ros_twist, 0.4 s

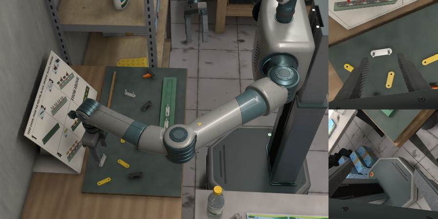R 359 -246 105, -8 68 -73, 51 -60 -61, 128. L 730 357 80, -1 -1 -100, -25 -97 1, 60. Base. Camera 399 1239 1496, 5 -61 -79, -100 -5 -3

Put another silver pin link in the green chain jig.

right_twist: {linear: {x: 0.000, y: 0.000, z: 0.000}, angular: {x: 0.00, y: 0.00, z: 0.00}}
right_gripper: {position: 0.128}
left_twist: {linear: {x: -0.001, y: 0.002, z: -0.010}, angular: {x: 0.00, y: 0.00, z: 0.00}}
left_gripper: {position: 0.060}
cmd_vel: {linear: {x: 0.000, y: 0.000}, angular: {z: 0.000}}
